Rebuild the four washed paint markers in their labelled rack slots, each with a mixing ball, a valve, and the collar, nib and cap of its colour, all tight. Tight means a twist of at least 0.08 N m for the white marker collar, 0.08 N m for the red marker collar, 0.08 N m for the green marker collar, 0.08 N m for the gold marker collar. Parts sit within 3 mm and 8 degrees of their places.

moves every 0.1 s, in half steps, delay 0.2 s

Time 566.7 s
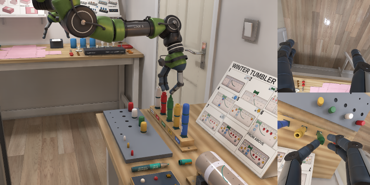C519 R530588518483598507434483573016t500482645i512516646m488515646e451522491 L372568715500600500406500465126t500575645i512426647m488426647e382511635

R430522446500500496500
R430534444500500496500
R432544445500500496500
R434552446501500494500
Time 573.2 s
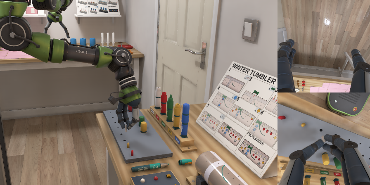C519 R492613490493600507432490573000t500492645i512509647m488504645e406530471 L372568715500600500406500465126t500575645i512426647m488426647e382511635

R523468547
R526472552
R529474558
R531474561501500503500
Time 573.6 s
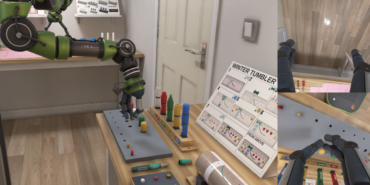C519 R496606497493599508432490573000t500492645i512509647m488504645e410530472 L372568715500600500406500465126t500575645i512426647m488426647e382511635

R534472562
R535470565
R537470566
R536468568501500503500
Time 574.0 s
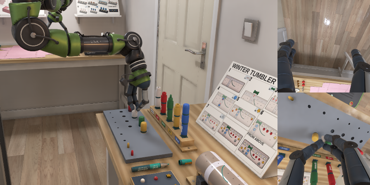C519 R501602507492599508432489573000t500492645i512509647m488504645e418531476 L372568715500600500406500465126t500575645i512426647m488426647e382511635

R536468568
R536468570
R534470567502500501500t500503499i500492497
R535472565
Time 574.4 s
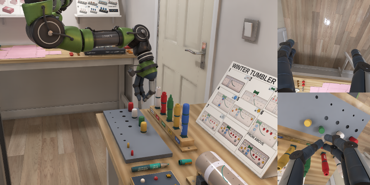C519 R508596519491599508433488573000t500492645i512509647m488504645e428530482 L372568715500600500406500465126t500575645i512426647m488426647e382511635

R535472565504500502500
R533474564
R534476562
R533478560
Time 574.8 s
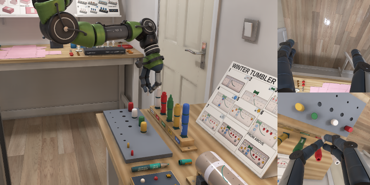C519 R514592531491599509433487573000t500491645i512509647m488503645e437527489 L372568715500600500406500465126t500575645i512426647m488426647e382511635

R531484559
R528490557
R525496554
R523500549
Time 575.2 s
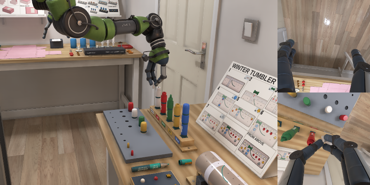C519 R520588543490599509433486573000t500491645i512509647m488503645e445523497 L372568715500600500406500465126t500575645i512426647m488426647e382511635

R521504544
R518506534
R512512523
R508516512500500500500
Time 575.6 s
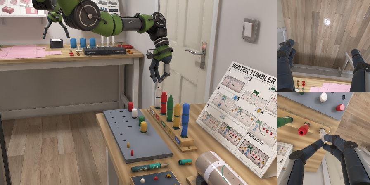C519 R524588552490599509433486573000t500491645i512509647m488503645e452518505 L372568715500600500406500465126t500575645i512426647m488426647e382511635

R502512505
R500506500
hold
hold
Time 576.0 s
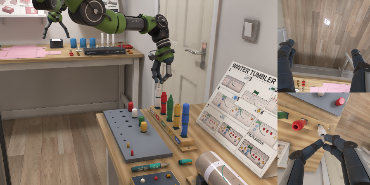C519 R526591556490599509433487573000t500491645i512509647m488503645e455515508 L372568715500600500406500465126t500575645i512426647m488426647e382511635

hold
R497502497
R497504497
hold
hold
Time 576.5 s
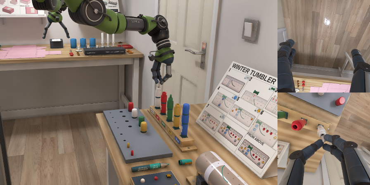C519 R526591556490599509433487573000t500491645i512509647m488503645e455515508 L372568715500600500406500465126t500575645i512426647m488426647e382511635

R497500497
R497502497
R497504497
R499506497
hold
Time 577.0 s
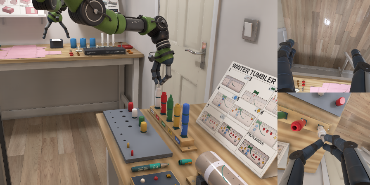C519 R526592556490599509433487573000t500491645i512509647m488503645e455515508 L372568715500600500406500465126t500575645i512426647m488426647e382511635

hold
hold
hold
R499500497
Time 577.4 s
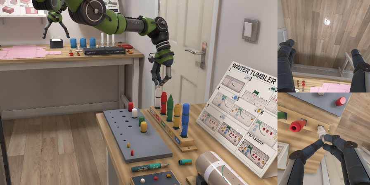C519 R526593556490599509433487573000t500491645i512509647m488503645e455515508 L372568715500600500406500465126t500575645i512426647m488426647e382511635

R499502497
R499506497
R496508498
R496508498
R497506497
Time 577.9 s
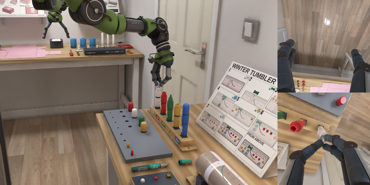C519 R526594556490599509433487573000t500491645i512509647m488503645e456515508 L372568715500600500406500465126t500575645i512426647m488426647e382511635

hold
hold
R497500497
hold
hold
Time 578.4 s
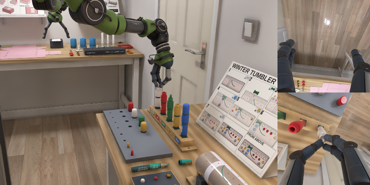C519 R526595556490599509433487573000t500491645i512509647m488503645e456515509 L372568715500600500406500465126t500575645i512426647m488426647e382511635

Rt500502499i500496498
Rt500500501i500499500
Rt500498500i500502500m500502500
Rt500497500i500503500m500503500
Rt500496499i500504499m500505500
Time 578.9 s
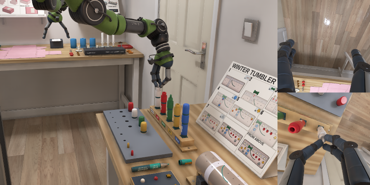C519 R526595556490599509433487573000t500491646i512509647m488503645e456515509 L372568715500600500406500465126t500575645i512426647m488426647e382511635

Ri500503500
Rt500498500m500504501
Ri500501500m500504501
R499494497m500504502
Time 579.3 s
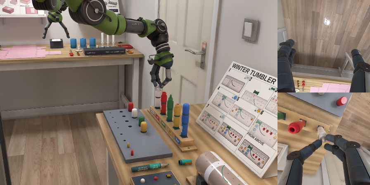C519 R526595556490599509433487573007t500487645i512513647m488508645e456515509 L372568715500600500406500465126t500575645i512426647m488426647e382511635

R499486497
R499480497m500503501
R499476497t500499500
R497480497
R497486497
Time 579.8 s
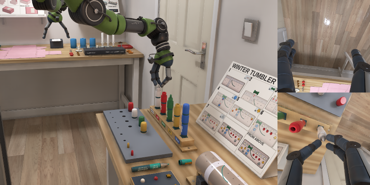C519 R526593556490599509433487573009t500486645i512513647m488512647e455515508 L372568715500600500406500465126t500575645i512426647m488426647e382511635

hold
hold
Rt500504500i500495500m500494500
hold
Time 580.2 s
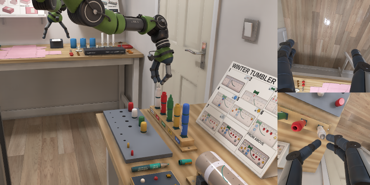C519 R525591555490599509433487573011t500486645i512513647m488513647e455516508 L372568715500600500406500465126t500575645i512426647m488426647e382511635

Rt500504500i500495500
Rt500504500i500494499m500494499
Rt500504501i500495500
Rt500504500i500496500m500497500
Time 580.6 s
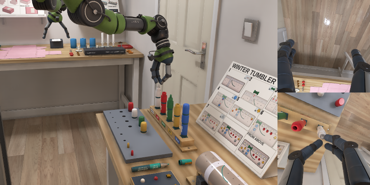C519 R526591555490599509433487573002t500489645i512509647m488508647e455516508 L372568715500600500406500465126t500575645i512426647m488426647e382511635

Rt500502499i500499499m500498499
Rt500509495i500493497m500492497
R499500497t500517491i500487494m500486494
R499502497t500521488i500483492m500483492
R499506497m500484492
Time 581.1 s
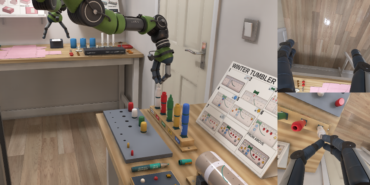C519 R526591555490599509433487573000t500494645i512504646m488504646e455516508 L372568715500600500406500465126t500575645i512426647m488426647e382511635

R497508497
R497510497
R499510497m500486492
R499510497
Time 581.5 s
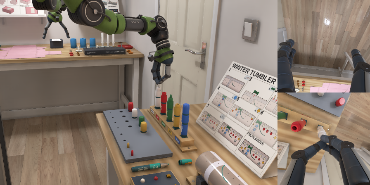C519 R526592555490599509433487573000t500498643i512501645m488501645e455515508 L372568715500600500406500465126t500575645i512426647m488426647e382511635

R499508497t500515492i500488494m500487493
R499506497t500510494i500494497m500489494
Rt500508496i500497498m500490495
Rt500505498i500499500m500493497
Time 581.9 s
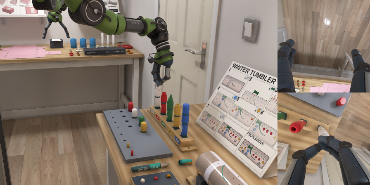C519 R526594555490599509433487573000t500501641i512495642m488501645e455515508 L372568715500600500406500465126t500575645i512426647m488426647e382511635

R498500499t500502500i500502501m500495498
hold
Rt500502499i500502501m500496498
R499498497t500502499m500497498
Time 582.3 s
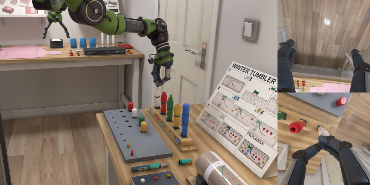C519 R526594555490599509433487573000t500499642i512496643m488501646e455515508 L372568715500600500406500465126t500575645i512426647m488426647e382511635

R499494497m500496498
R499492497t500504498i500500501m500494497
R499488497t500505498i500499500m500493497
R499486497i500498499
R497484497t500504498i500499499m500494497
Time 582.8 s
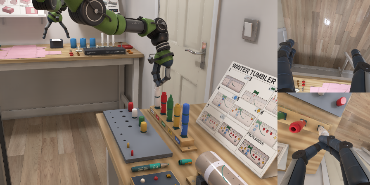C519 R526594555490599509433486573000t500499643i512497644m488502646e455515508 L372568715500600500406500465126t500575645i512426647m488426647e382511635

R497484497t500502499i500501500m500495498
R499486497t500503499i500500499
R499490497t500501499i500502500m500497498
Rt500494501i500508501m500503499
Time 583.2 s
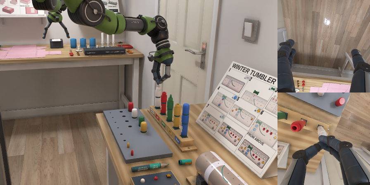C519 R526591555490599509433487573000t500500643i512497644m488502646e455516508 L372568715500600500406500465126t500575645i512426647m488426647e382511635

Rt500486502i500515502m500511500
Rt500484503i500515503m500513501
Ri500516504
hold
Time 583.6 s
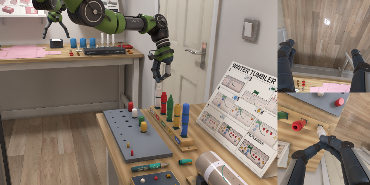C519 R526590556490599509433487573000t500498642i512500643m488504645e455516508 L372568715500600500406500465126t500575645i512426647m488426647e382511635

hold
hold
R499498497
hold
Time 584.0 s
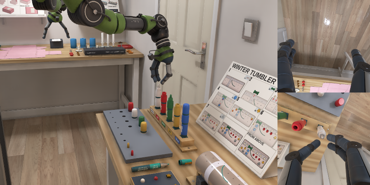C519 R526590555490599509433487573015t500483645i512516647m488516647e455516508 L372568715500600500406500465126t500575645i512426647m488426647e382511635

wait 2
R499504497i500499500m500499500
R499510497
R499516497t500503499i500497499m500497499
R501518498t500502500i500498500m500498500
R499518497t500504499i500496499m500496499
R501514498t500508497i500493498m500493498
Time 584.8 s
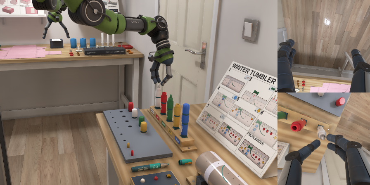C519 R526592556490599509433487573013t500484645i512514646m488514646e455515508 L372568715500600500406500465126t500575645i512426647m488426647e382511635

R499508497t500501500i500498500m500498500
Rt500498502i500502501m500501501
Rt500496502
hold
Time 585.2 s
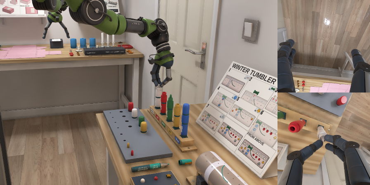C519 R526595556490599509433487573004t500489644i512510646m488510646e456515509 L372568715500600500406500465126t500575645i512426647m488426647e382511635

hold
Rt500505500i500495500m500495500
hold
Ri500494500m500494500
Rt500505500i500494500m500494500
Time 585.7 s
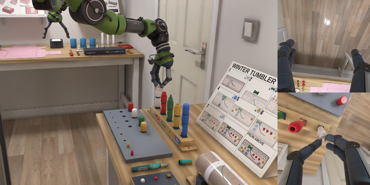C519 R526595556490599509433487573006t500488645i512511647m488511647e456515509 L372568715500600500406500465126t500575645i512426647m488426647e382511635

Rt500506497i500494497m500495498
Rt500513493i500489494m500491495
R499500497t500518490i500484492m500489493
R499502497t500516491i500484492
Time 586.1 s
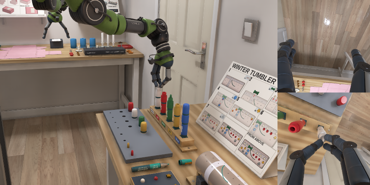C519 R526595556490599509433487573000t500491646i512509648m488504646e456515509 L372568715500600500406500465126t500575645i512426647m488426647e382511635

Ri500482492m500492496
R497504497
R498506499t500514493i500481491
R498508499
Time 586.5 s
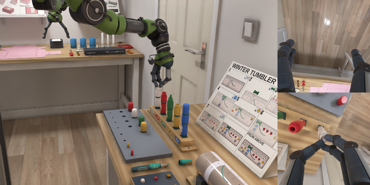C519 R526595556490599509433487573000t500494644i512510647m488500643e456514509 L372568715500600500406500465126t500575645i512426647m488426647e382511635

Rt500516492i500483492
hold
hold
R497506497
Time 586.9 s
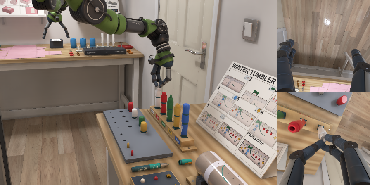C519 R526595556490599509433487573000t500494644i512510647m488500643e456514509 L372568715500600500406500465126t500575645i512426647m488426647e382511635

R497504497
R497500497
R497498497
R497496497
R496494498
Rt500513494i500485494m500495498
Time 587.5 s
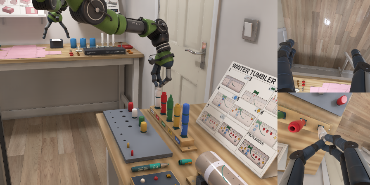C519 R526595556490599509433487573000t500494644i512510647m488500643e456514509 L372568715500600500406500465126t500575645i512426647m488426647e382511635

Rt500509496i500487495m500497499
hold
Rt500510495m500496498
Rt500511494i500486494m500495497
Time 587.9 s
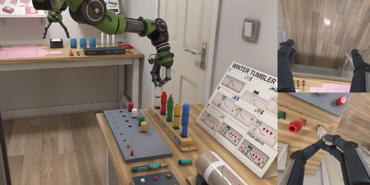C519 R526594556490599509433487573000t500494644i512510647m488501644e456515509 L372568715500600500406500465126t500575645i512426647m488426647e382511635

Rt500512494
hold
Rm500494497
R500496496t500512494i500485494
Ri500485493
Rt500513493
Ri500484493m500493497
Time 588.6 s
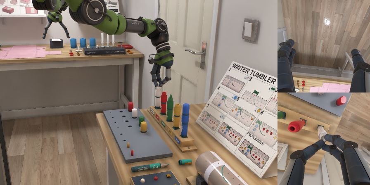C519 R526594556490599509433487573000t500494644i512510647m488501644e456515509 L372568715500600500406500465126t500575645i512426647m488426647e382511635

Rt500514493
hold
Ri500483492m500493496
R497500497t500515492m500492496
R497502497
R497504497
Rt500508496i500491496m500496498
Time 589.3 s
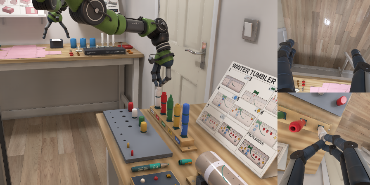C519 R526594556490599509433486573000t500495644i512510647m488500644e456515509 L372568715500600500406500465126t500575645i512426647m488426647e382511635

Rt500499500i500499500m500500501
R499500497t500498500i500502500m500502500
Rt500497500i500503500m500503500
Rt500497500i500504500m500504500
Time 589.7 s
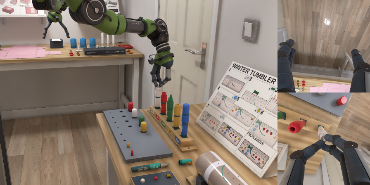C519 R526595556490599509433486573000t500494644i512510647m488501644e456515509 L372568715500600500406500465126t500575645i512426647m488426647e382511635

Rt500493501i500506500m500510501
Rt500493501i500505499m500511502
Rt500494501i500502499m500510502
hold
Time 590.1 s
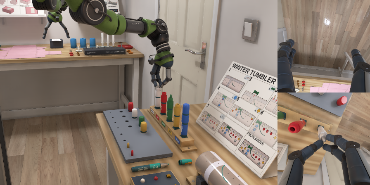C519 R526595556490599509433487573003t500490644i512514648m488505644e456515509 L372568715500600500406500465126t500575645i512426647m488426647e382511635

Rt500498501m500504501
hold
hold
R499490497
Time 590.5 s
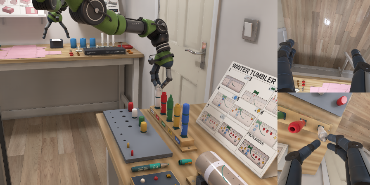C519 R526595556490599509433487573015t500483645i512516647m488515646e456515509 L372568715500600500406500465126t500575645i512426647m488426647e382511635

R498478499
R496466498
R495458496
R493462482
R487472464
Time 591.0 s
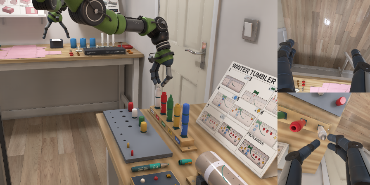C519 R526592556490599509433487573016t500483646i512516647m488516646e455515508 L372568715500600500406500465126t500575645i512426647m488426647e382511635

R482486446
R476498435
R474508428500498500500
R471512425500496500500
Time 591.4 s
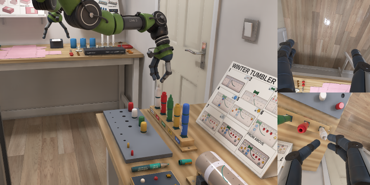C519 R524587551490599509433487573016t500483646i512516647m488516646e451519504 L372568715500600500406500465126t500575645i512426647m488426647e382511635

R469516424
R468518423498496499500
R468524421498496499500
R468528417498494499500
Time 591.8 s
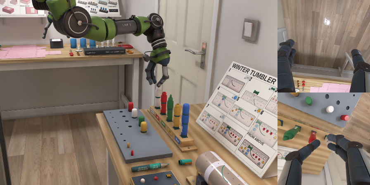C519 R520589539490599509432486572016t500483646i512516647m488516646e443524495 L372568715500600500406500465126t500575645i512426647m488426647e382511635

R467530414501494498500
R466530412
R465530413499496497500
R465530413499494497500
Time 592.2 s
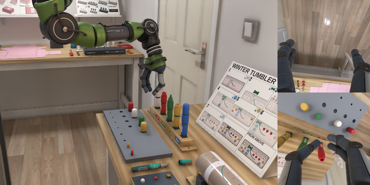C519 R514593525490599508429487570016t500483646i512516647m488516646e434528486 L372568715500600500406500465126t500575645i512426647m488426647e382511635

R465530413
R464530415498494499500
R466528416
R467530419499494497500
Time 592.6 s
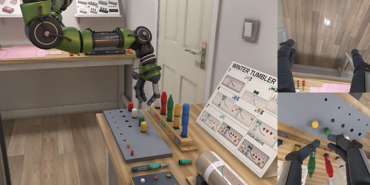C519 R508599510491599508427488567016t500483646i512516647m488516646e424530479 L372568715500600500406500465126t500575645i512426647m488426647e382511635

R467530419
R467530420499496497500
R468528423499496497500
R469528426
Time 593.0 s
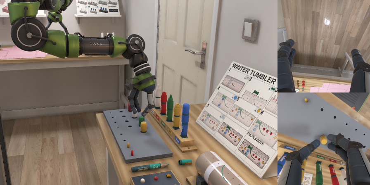C519 R503604496492599507425489565016t500483646i512516647m488516646e415531474 L372568715500600500406500465126t500575645i512426647m488426647e382511635

R472526429500496500500
R476524435
R478528445
R481534457
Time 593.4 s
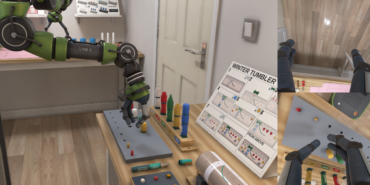C519 R498609483492599507424489564016t500483646i512516647m488516646e407530473 L372568715500600500406500465126t500575645i512426647m488426647e382511635

R488540473
R495542487
R498538495
R499532497
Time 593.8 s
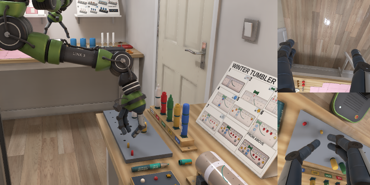C519 R495614476492599507423489563016t500483646i512516647m488516646e405530473 L372568715500600500406500465126t500575645i512426647m488426647e382511635

R499520497
R499510497
hold
hold
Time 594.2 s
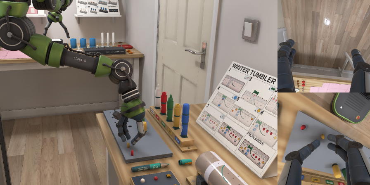C519 R495620475492599507423489563016t500483646i512516647m488516646e406530474 L372568715500600500406500465126t500575645i512426647m488426647e382511635

hold
hold
hold
R501502498
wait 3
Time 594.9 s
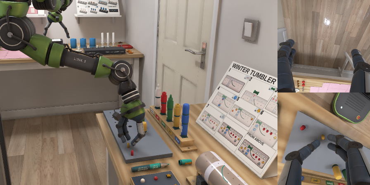C519 R494621475492599507423489563016t500483646i512516647m488516646e407530474 L372568715500600500406500465126t500575645i512426647m488426647e382511635

R499502497i500499500
R499504497t500501500
R497506497t500505498i500497499m500498499
R497508497t500502500i500498500m500498500
R497508497t500503499i500498500
